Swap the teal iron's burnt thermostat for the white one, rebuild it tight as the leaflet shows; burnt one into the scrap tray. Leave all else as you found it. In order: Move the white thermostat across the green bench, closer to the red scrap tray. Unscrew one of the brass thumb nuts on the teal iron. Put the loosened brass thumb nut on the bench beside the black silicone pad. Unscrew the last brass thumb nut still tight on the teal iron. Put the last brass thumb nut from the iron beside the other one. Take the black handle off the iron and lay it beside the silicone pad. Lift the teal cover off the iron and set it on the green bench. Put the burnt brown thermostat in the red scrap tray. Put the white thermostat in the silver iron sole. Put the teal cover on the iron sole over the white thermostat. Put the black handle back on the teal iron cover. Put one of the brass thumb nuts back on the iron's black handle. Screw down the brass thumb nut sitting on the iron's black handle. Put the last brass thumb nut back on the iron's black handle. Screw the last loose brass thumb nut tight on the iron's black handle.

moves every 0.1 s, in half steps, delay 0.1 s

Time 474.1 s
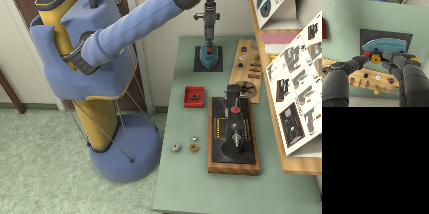C544 R552716595500600500492500600038t500469677i515529678m485530678e514601496

R499498503500400500500
R500496504500400500500e481472512
R500498504500400500500
R502496503500400500500e481472515
R499498503500400500500
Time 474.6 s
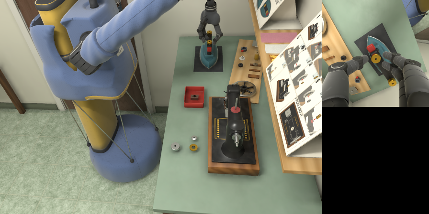C544 R553716595500600500415500552038t500469677i515529678m485530678e509593500

R498498504500400500500e480472517
R498498504500400500500
R498496504502400499500
R498498504502402499500e479472518
R499498506500400500500
